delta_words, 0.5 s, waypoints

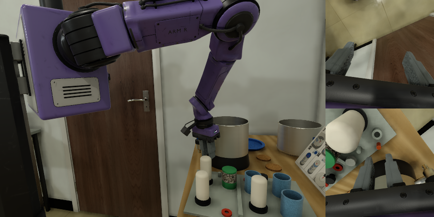R 162 312 689, 13 99 11, -63 0 78, 24. L -344 86 1055, 0 100 0, -63 0 77, 94. Base. Camera 398, -1 17 98, 100 6 0

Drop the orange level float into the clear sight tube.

R left 1 down 57 tipaway 0 L right 0 B500500500
